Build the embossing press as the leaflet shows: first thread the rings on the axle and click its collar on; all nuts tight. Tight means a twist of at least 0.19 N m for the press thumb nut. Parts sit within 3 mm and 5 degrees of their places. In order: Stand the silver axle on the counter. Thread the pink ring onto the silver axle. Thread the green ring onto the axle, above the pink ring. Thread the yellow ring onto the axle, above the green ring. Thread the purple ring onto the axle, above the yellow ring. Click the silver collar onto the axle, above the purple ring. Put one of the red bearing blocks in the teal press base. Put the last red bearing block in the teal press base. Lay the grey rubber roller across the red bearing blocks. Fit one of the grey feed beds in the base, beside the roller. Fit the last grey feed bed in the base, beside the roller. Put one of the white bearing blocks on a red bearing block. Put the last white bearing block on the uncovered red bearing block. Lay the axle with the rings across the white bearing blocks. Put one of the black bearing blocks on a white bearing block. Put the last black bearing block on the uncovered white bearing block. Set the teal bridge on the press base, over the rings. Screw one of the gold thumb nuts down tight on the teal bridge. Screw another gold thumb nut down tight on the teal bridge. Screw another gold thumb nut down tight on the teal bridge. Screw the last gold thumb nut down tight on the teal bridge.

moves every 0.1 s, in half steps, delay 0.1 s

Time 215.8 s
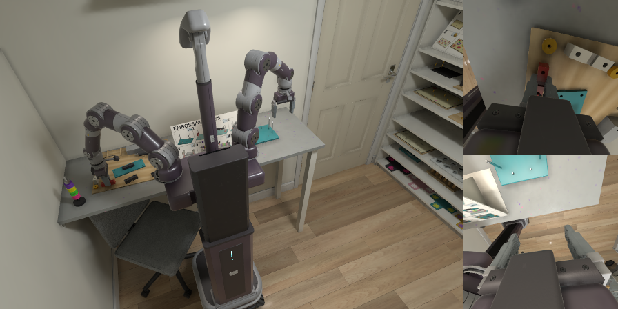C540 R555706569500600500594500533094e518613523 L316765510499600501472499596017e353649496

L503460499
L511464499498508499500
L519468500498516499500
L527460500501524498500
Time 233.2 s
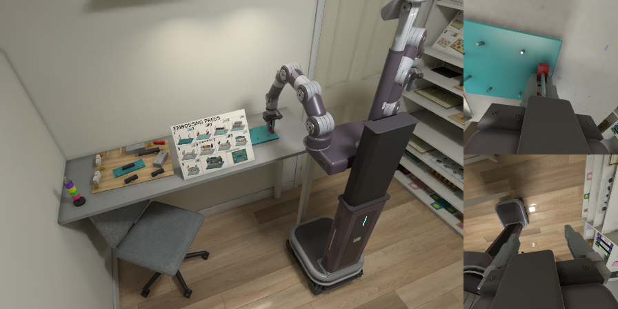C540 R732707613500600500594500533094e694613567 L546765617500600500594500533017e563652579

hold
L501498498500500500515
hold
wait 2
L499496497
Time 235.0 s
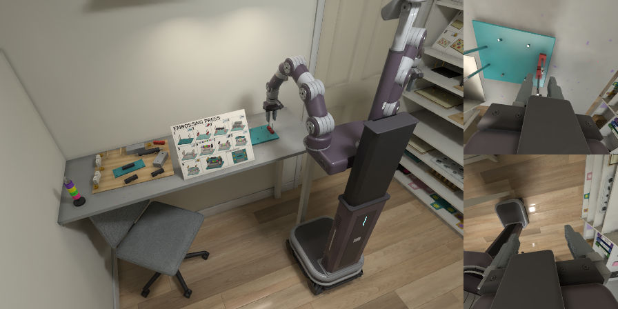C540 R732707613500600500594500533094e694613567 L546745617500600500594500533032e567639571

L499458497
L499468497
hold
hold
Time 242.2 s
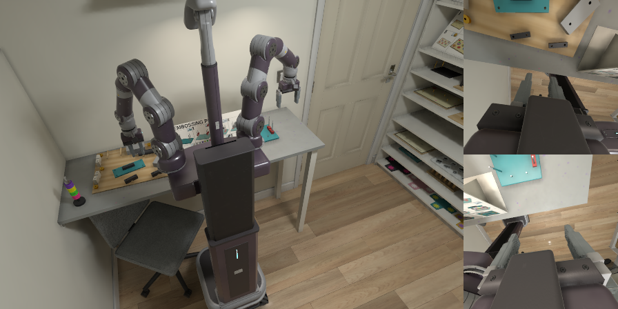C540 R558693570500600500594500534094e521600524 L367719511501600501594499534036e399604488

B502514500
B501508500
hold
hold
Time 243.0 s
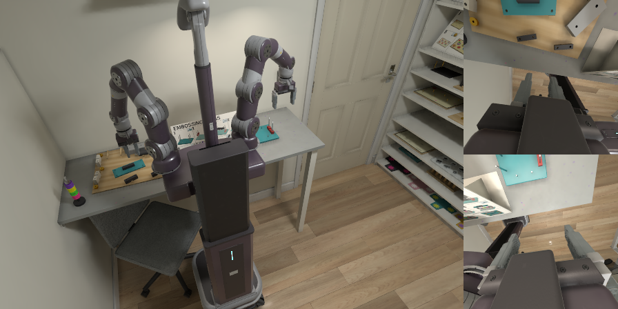C540 R555693569500600500594500534094e517600523 L364719511500600500594499534036e395604487

L497508516500494500500
L499518535500486500500
L500528552500480500500
L497534566500476500500
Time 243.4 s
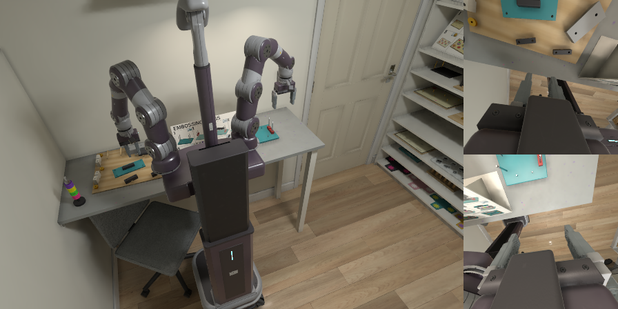C540 R555693569500600500594500534094e517600523 L363722517500600500591500542036e391606493

L495536572500472500500
L495536572502472501500
L495536572502472501500
L498534571502472501500
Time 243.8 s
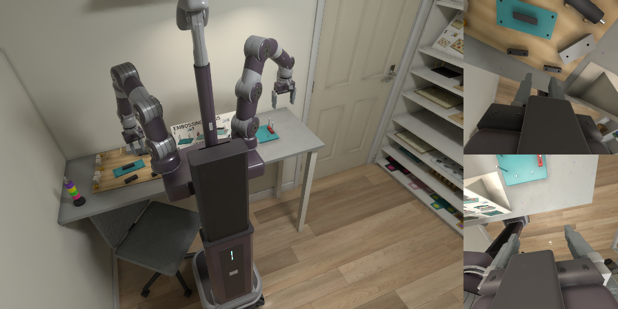C540 R555693569500600500594500534094e517600523 L362731534500600499580500560036e386614506

L498534571503472499500
L496536570503472499500
L496536570502474501500
L500534571502474501500
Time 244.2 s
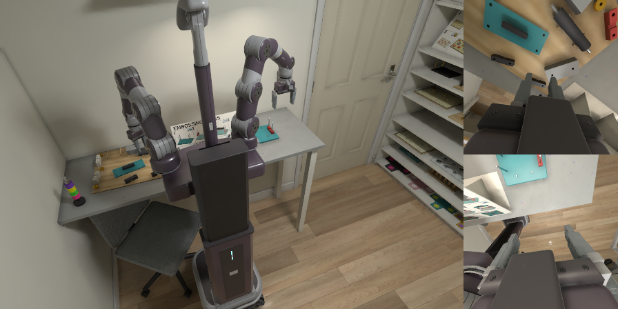C540 R555693569500600500594500534094e517600523 L362739549501600499566500575036e383623518

L502532572502472501500
L503532573502472501500
L508532572502472501500
L508532572504474501500
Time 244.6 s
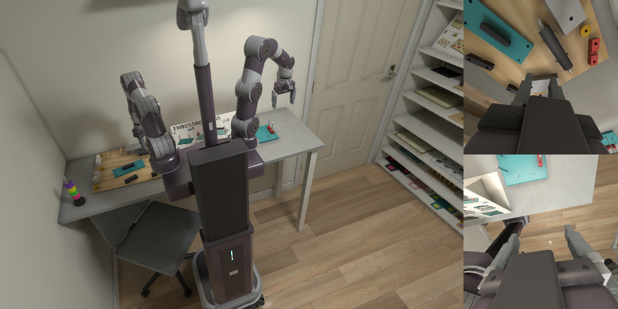C540 R555693569500600500594500534094e517600523 L363746565500600498548501587036e383633529

L508532572504474501500
L509532570502474501500
L510532571502474501500
L512532573503472499500
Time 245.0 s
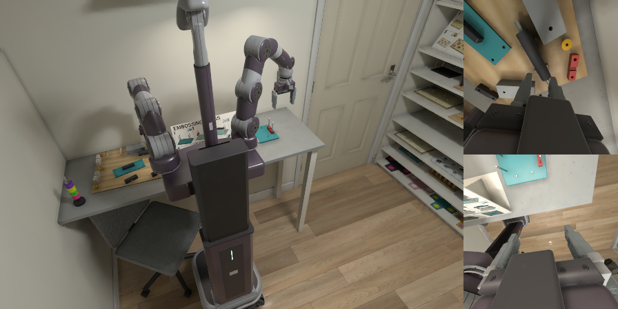C540 R555693569500600500594500534094e517600523 L365753581500600499530501595036e384646539

L512532573503472499500
L511530569502476501500
L508524551504482501500
L505514531504488501500
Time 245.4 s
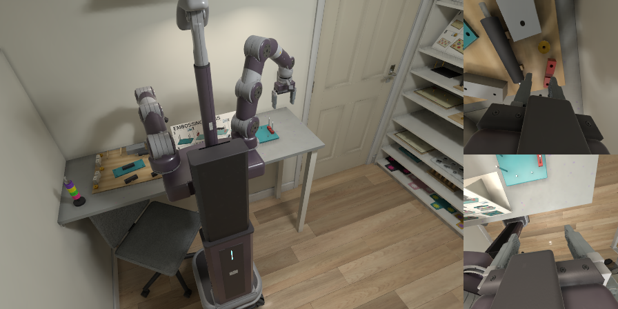C540 R555693570500600500594500534094e517600523 L367760596500600499513501599036e386660545

L502504513
L501500503502498501500
hold
hold
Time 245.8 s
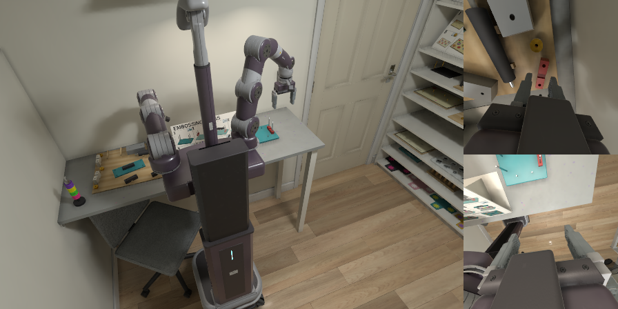C540 R555693569500600500594500534094e517600523 L368761598500600500510500599036e387662546

L498498499
hold
hold
L499502497
L499506497
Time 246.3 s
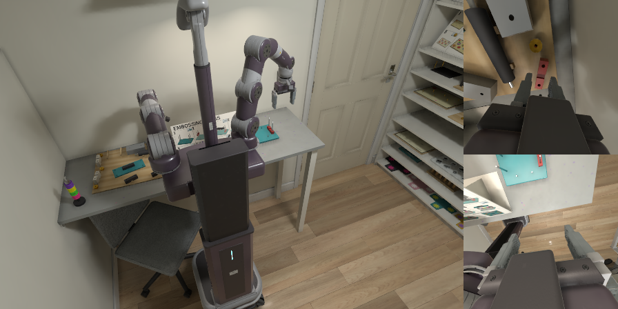C540 R555693569500600500594500534094e517600523 L367761598500600500510500599036e387662546

L499508497
L498508499
L500508500
L501508498
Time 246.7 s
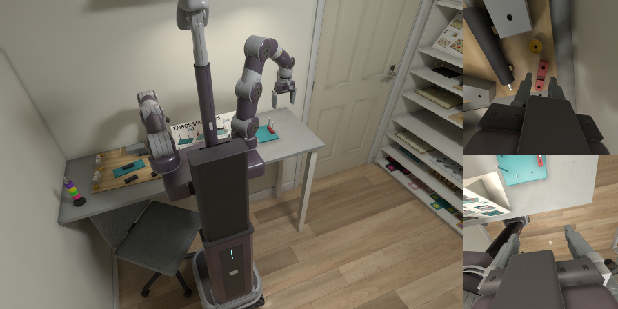C540 R555693569500600500594500534094e517600523 L367763598500600500510500599036e387664547

L499508497
L498508499
L498508499501500498500
L499508497
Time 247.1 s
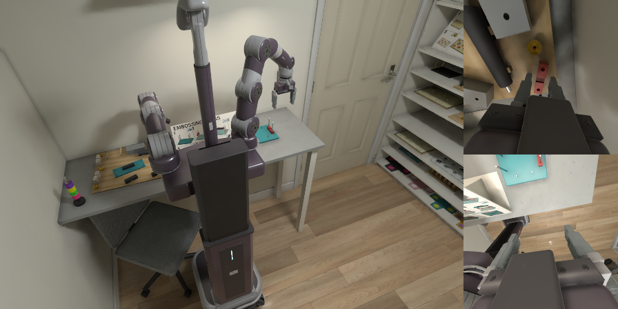C540 R555693569500600500594500534094e517600523 L367765599500600500510500599036e386666547

L499508497
L499508497
hold
hold
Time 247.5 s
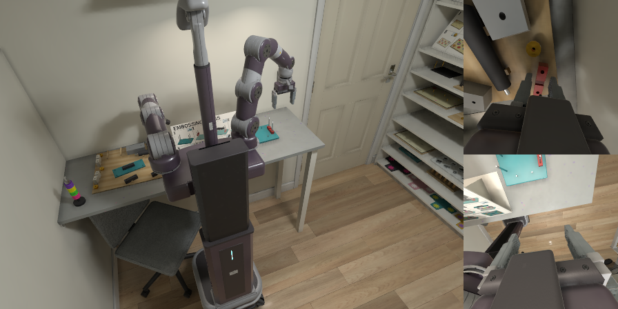C540 R555693569500600500594500534094e517600523 L367768599501600500510500599036e386668547

hold
hold
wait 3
L499498497500500500464
hold
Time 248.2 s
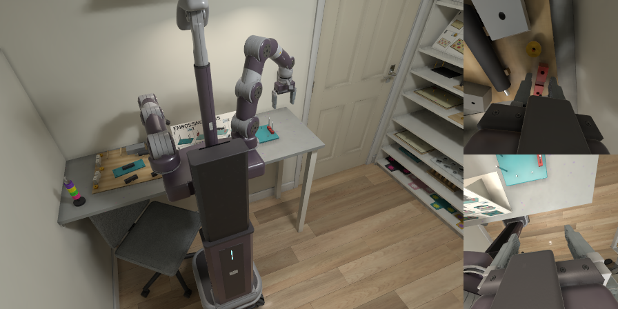C540 R555693569500600500594500534094e517600523 L367767599501600500510500599018e386668547

hold
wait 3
L501492498
L499484497
L499478496
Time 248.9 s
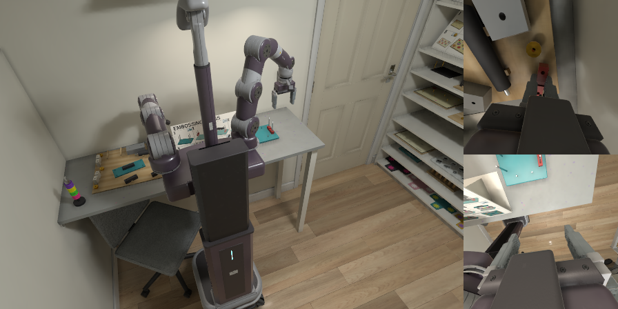C540 R555693569500600500594500534094e517600523 L367767599501600500510500599017e386667547

L499472496
L501470498
L499468496
L496472480500506500500
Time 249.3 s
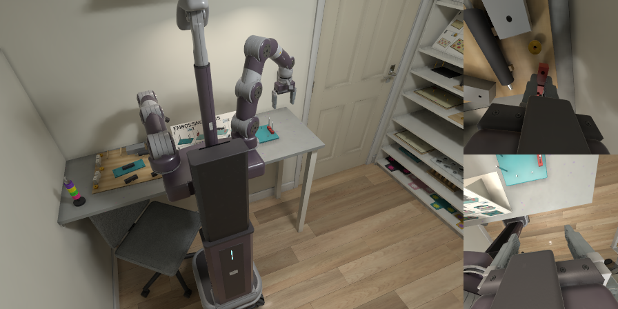C540 R555693569500600500594500534094e517600523 L367761599501600500510500599017e386661546

L494476462500512500500
L491474444500518500500
L489468431500522500500
L487466424498524499500
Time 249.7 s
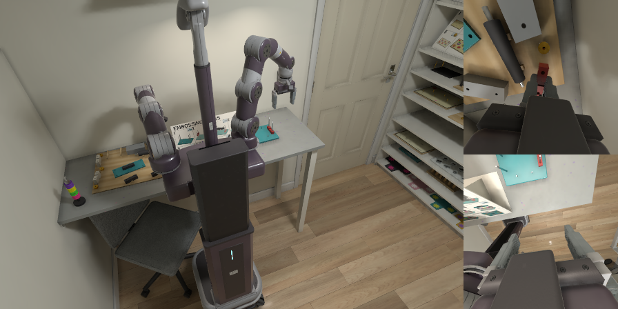C540 R555693569500600500594500534094e517600523 L365755590500600501521499598017e385649541

L486466422498526499500
L487466424497526501500
L489466425497524501500
L490466423498524499500
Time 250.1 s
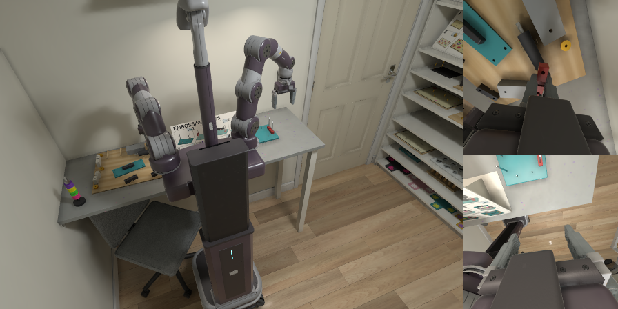C540 R555693569500600500594500534094e517600523 L363748573500600501539499592017e383636531

L491464424498526499500
L493462424498526499500
L496464423498526499500
L500464422498528499500
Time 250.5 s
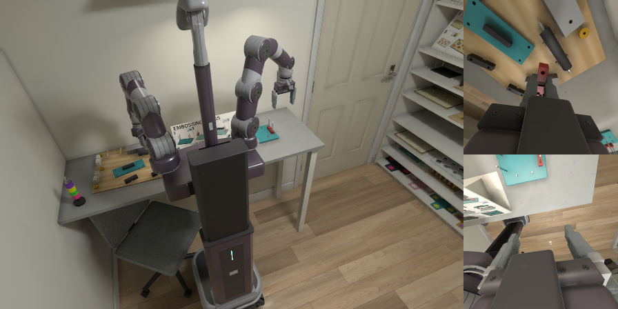C540 R555693569500600500594500534094e517600523 L361740557500600501556499583017e383625521

L504464423498530499500
L503464425497528501500
L504464423497528501500
L503464425498528499500
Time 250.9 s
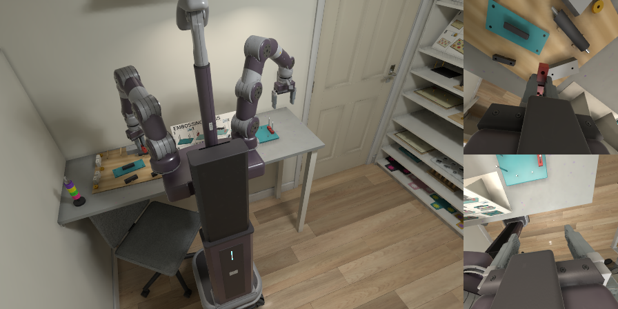C540 R555693569500600500594500534094e517600523 L362733541500600501573500569017e386616509

L503464425498528499500
L503466425498530499500
L504466423498530499500
L504464423498528499500
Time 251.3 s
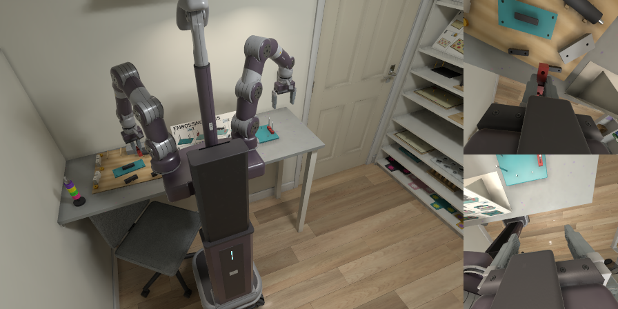C540 R555693569500600500594500534094e517600523 L363725524500600501586499551017e390608496

L503464427497526501500
L501472446497520501500
L500482466498514499500
L501492485
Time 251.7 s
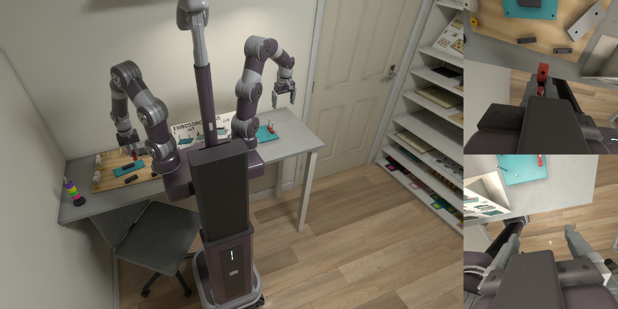C540 R555693569500600500594500534094e517600523 L364719511500600501593500536017e396604487

L499498496
hold
hold
hold
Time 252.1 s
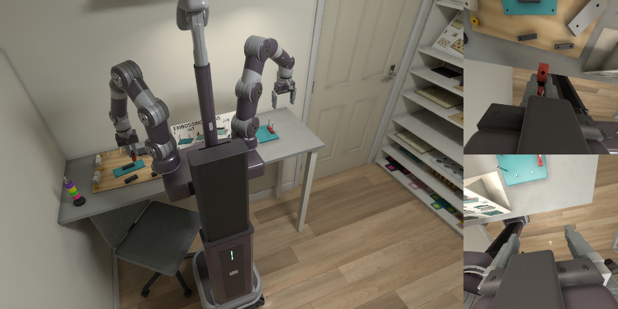C540 R555693569500600500594500534094e517600523 L364718510500600500594500534017e396604487

hold
B500499500
B499495500
B499489500
B499482500
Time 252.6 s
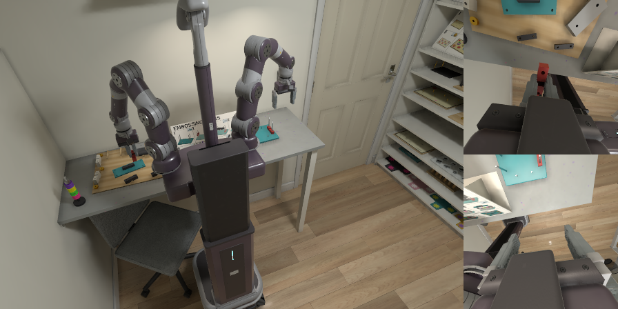C540 R556692569500600500594500534094e520600524 L365719510500600500594499534017e398604487

B498476500
B497471500
B496466500
B496461500
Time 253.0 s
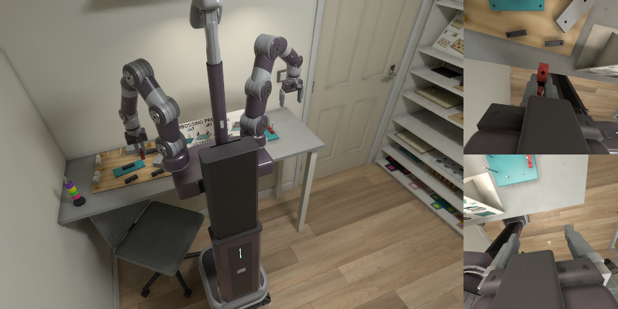C540 R569693573500600500594500534094e532600527 L378718514500600500594500534017e410604490

B496456500
B495451500
B494446500
B494443500
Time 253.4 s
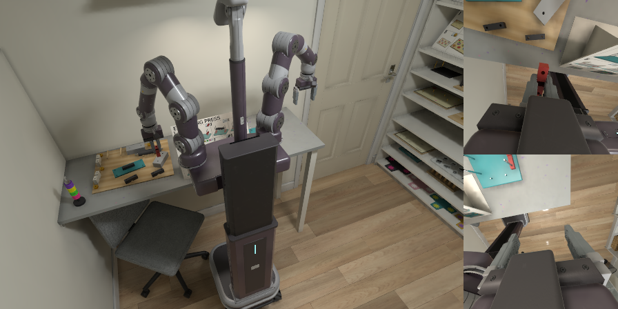C540 R589693578500600500594500534094e553600532 L398719519500600500594500534017e431604495

B494440500
B494437500
B494434500
B494432500
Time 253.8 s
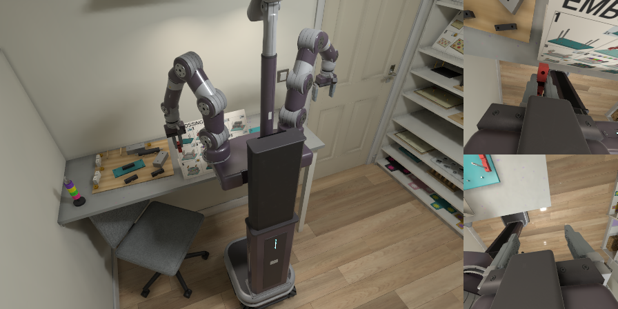C540 R617693585500600500594500534094e580600539 L426718525500600500594500534017e458604502

B493431499
B493430499
B493430500
B493430500
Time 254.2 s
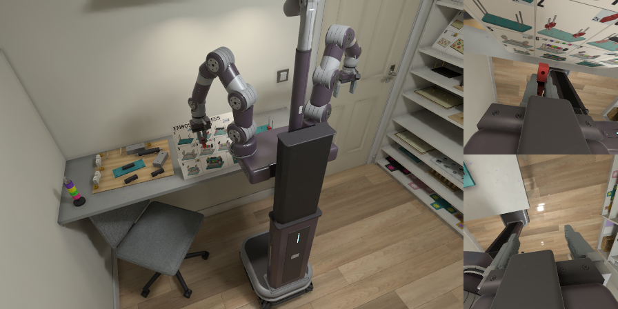C540 R647693592500600500594500534094e610600546 L456718533500600500594500534017e488604510

B493430500
B493431500
B493433500
B494436500
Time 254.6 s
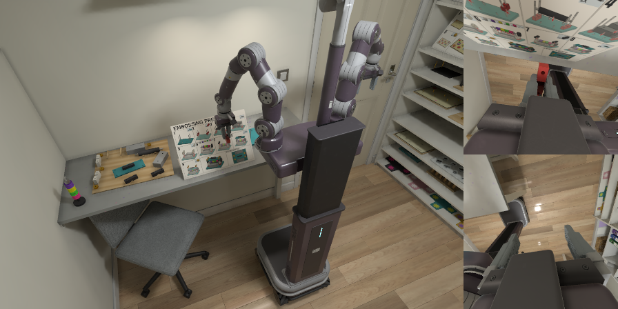C540 R677693600500600500594500534094e640600554 L486718541500600500594500534017e518604517

B494438500
B494441500
B495444500
B495448500
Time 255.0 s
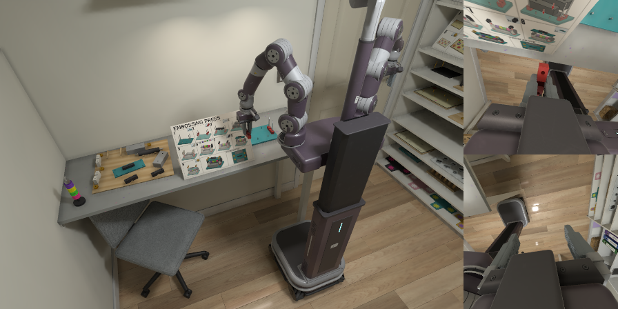C540 R703693606500600500594500534094e665600560 L512718547500600500594500534017e544604524

B495453500
B496457500
B496462500
B497467500
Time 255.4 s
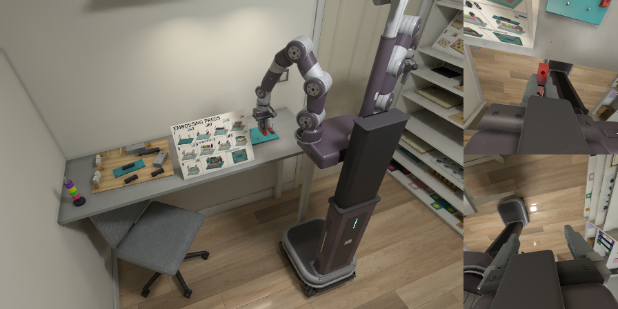C540 R722693611500600500594500534094e684600565 L531718552500600500594500534017e562604528

B497473500
B498479500
B499485500
B499490500
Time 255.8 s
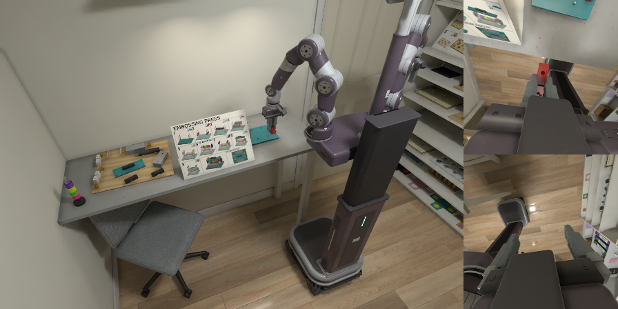C540 R732693613500600500594500534094e694600567 L540718554500600500594500534017e572604531

hold
hold
hold
L493504515
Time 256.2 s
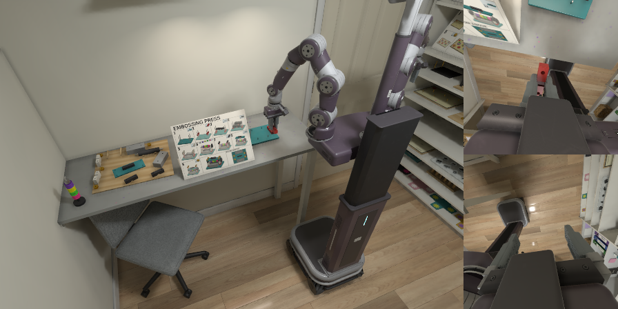C540 R732693613500600500594500534094e695600567 L541718554500600500594500534017e573604531

L491508535
L487512553
L481516565
L480518569
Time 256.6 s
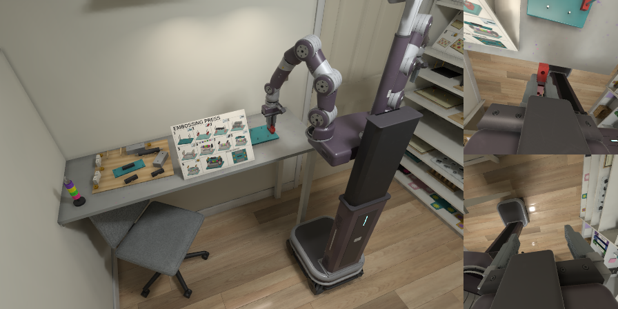C540 R732693613500600500594500534094e695600567 L538721565500600499594500534017e568607538

L480518569
L478518568
L478518568
L480516567
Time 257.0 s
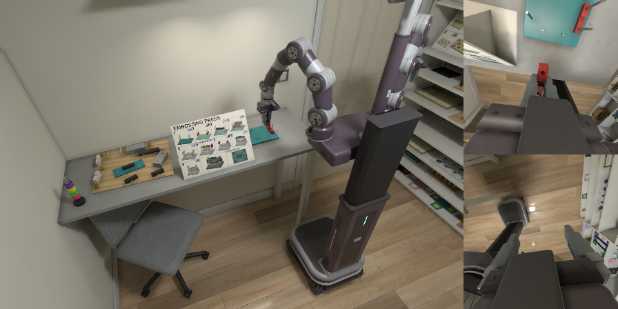C540 R732693613500600500594500534094e695600567 L533725580500600499594500534017e562613549

L480516567
L474518565
L467518563
L454518552
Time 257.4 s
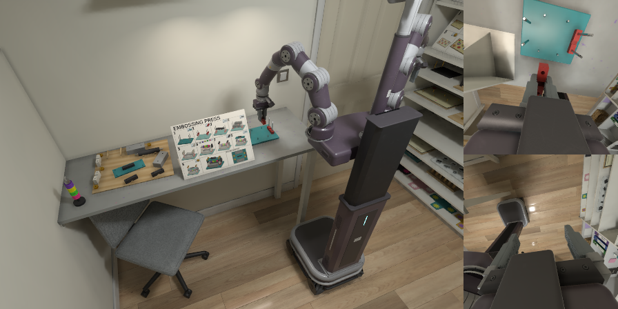C540 R732693613500600500594500534094e695600567 L528730595501600499594500534017e557621559

L442516542502502501500
L437514532
L435512525
L448510517
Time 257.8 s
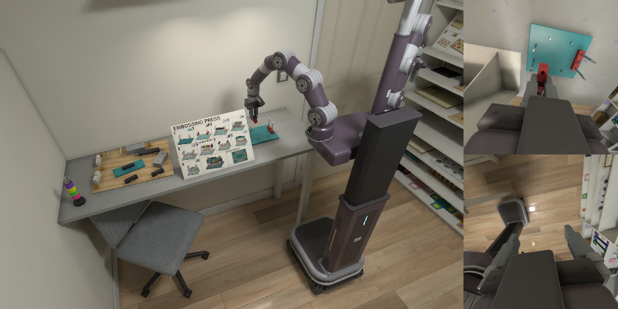C540 R732693613500600500594500534094e695600567 L514733603501600500594499533017e549631564

L468506508
L484508503
L498514499
L501516498
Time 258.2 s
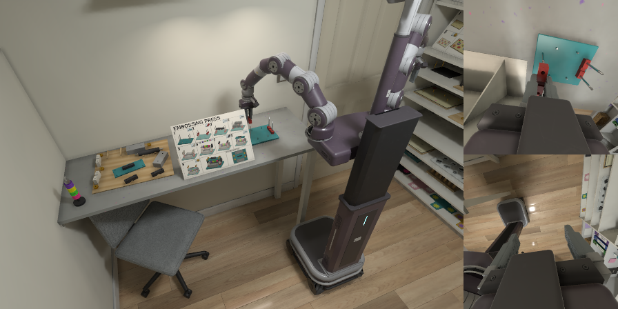C540 R732693613500600500594500534094e695600567 L510736605500600500594500533017e546634566

L501516498
L501512498
L501508498
L499504496
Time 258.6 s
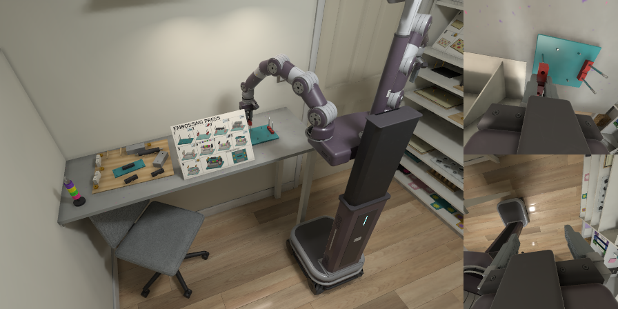C540 R732693613500600500594500534094e695600567 L510739605500600500594500533017e546636566

L499502496
L501500498
hold
hold
hold
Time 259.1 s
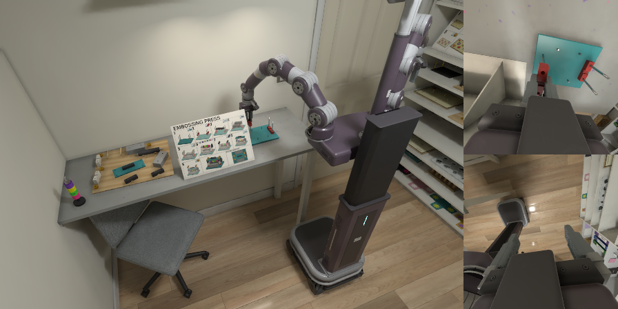C540 R732693613500600500594500534094e695600567 L510740605500600500594500533017e546637566

hold
hold
L503498499
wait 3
L501500498
L503502499
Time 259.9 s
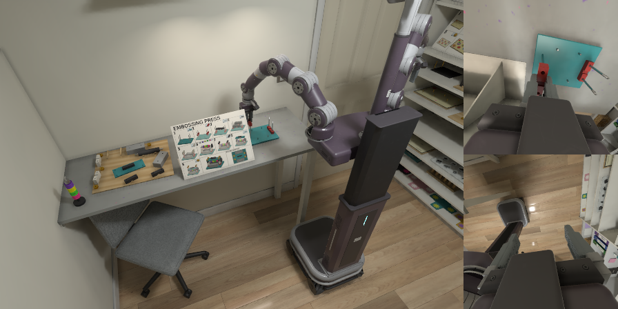C540 R732693613500600500594500534094e695600567 L510740605500600500594500533017e546637567

L503506499
L501506498
L501506498
L501506498
